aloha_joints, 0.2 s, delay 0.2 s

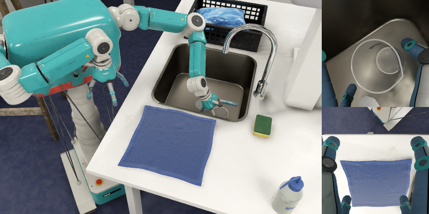R joints 102 14 -60 87 100 -102 5, 348 69 1133, 0 0 -100, 0 100 0, 126, tips 0 -73 123, 72 0 123, 0 72 123, -72 0 123. L joints 17 75 -46 103 -149 68 14, 402 568 805, 31 47 -83, 85 -53 1, 100, tips 0 57 123, 96 0 109, 0 -56 123, -96 0 109. Torso joints 481. Camera 1139 -107 1923, -60 29 -75, 45 89 0
[0.304, 1.316, -0.808, 1.798, -2.597, 1.189, 0.244, 0.79, 0.000, 0.057, 0.123, 0.096, 0.000, 0.109, 0.000, -0.056, 0.123, -0.096, 0.000, 0.109, 1.783, 0.252, -1.051, 1.517, 1.738, -1.782, 0.092, 1.00, 0.000, -0.073, 0.123, 0.072, 0.000, 0.123, 0.000, 0.072, 0.123, -0.072, 0.000, 0.123, 0.481]

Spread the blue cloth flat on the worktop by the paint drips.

[0.305, 1.328, -0.803, 1.818, -2.588, 1.201, 0.247, 0.76, 0.000, 0.052, 0.123, 0.096, 0.000, 0.109, 0.000, -0.051, 0.123, -0.096, 0.000, 0.109, 1.781, 0.284, -1.057, 1.549, 1.753, -1.776, 0.080, 1.00, 0.000, -0.073, 0.123, 0.072, 0.000, 0.123, 0.000, 0.072, 0.123, -0.072, 0.000, 0.123, 0.481]
